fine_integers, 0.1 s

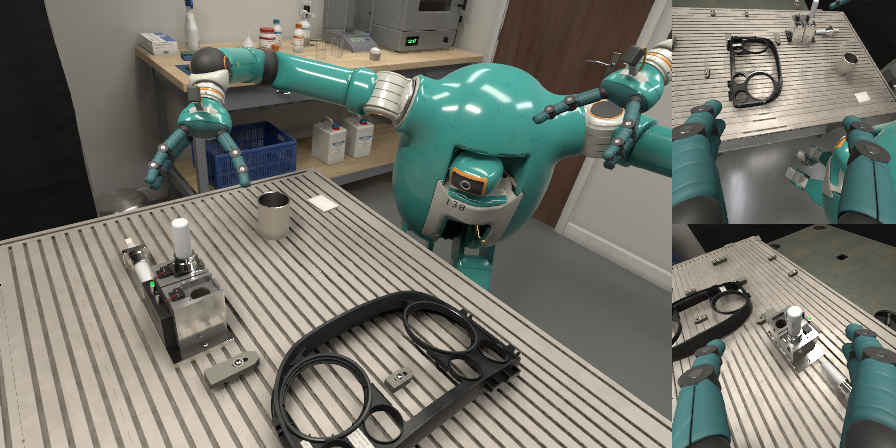R 458 -530 219, 80 20 -57, 22 -98 -4, 126, tips 0 -75 146, 12 74 147, -12 74 147. L 326 76 333, 35 -66 -67, -84 -53 8, 126, tips 0 75 145, 12 -74 147, -12 -74 147. Camera 1058 -239 563, -84 -8 -54, -15 99 8
45844,-53002,21950,-26574,-2643,-13836,12610,0,-7489,14558,1152,7365,14673,-1151,7365,14673,32593,7593,33253,22229,-11794,9339,12610,0,7516,14544,1151,-7410,14652,-1152,-7410,14652

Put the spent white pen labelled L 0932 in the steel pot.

45459,-54499,21244,-26786,-2544,-14008,12610,0,-7487,14560,1151,7360,14675,-1152,7360,14675,32605,7601,33248,22233,-11793,9339,12610,0,7516,14544,1151,-7410,14652,-1151,-7410,14652
